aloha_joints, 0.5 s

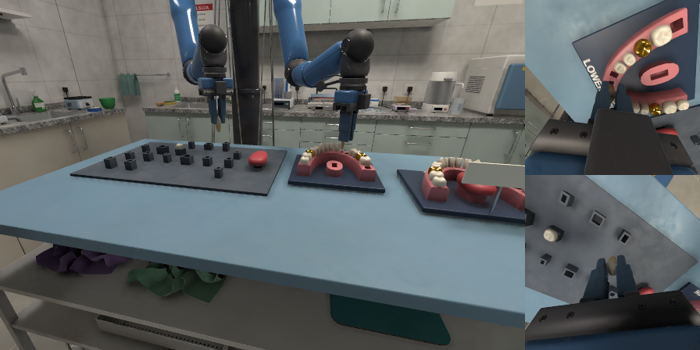R joints -38 21 91 0 -112 -6, 453 72 1019, 0 -1 -100, -68 73 -1, 17. L joints 32 19 88 0 -107 26, 479 463 991, 1 0 -100, 85 -53 0, 13. Torso joints 822. Base. Camera 1182 387 1151, -90 -21 -38, -23 97 0
[0.555, 0.334, 1.539, 0.001, -1.866, 0.461, 0.13, -0.661, 0.361, 1.589, -0.008, -1.951, -0.096, 0.18, 0.822, 0.000, 0.000, 0.000]

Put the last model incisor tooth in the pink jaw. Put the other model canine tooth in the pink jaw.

[0.554, 0.329, 1.503, 0.001, -1.825, 0.457, 0.00, -0.660, 0.361, 1.589, -0.008, -1.951, -0.097, 0.00, 0.822, 0.000, 0.000, 0.001]
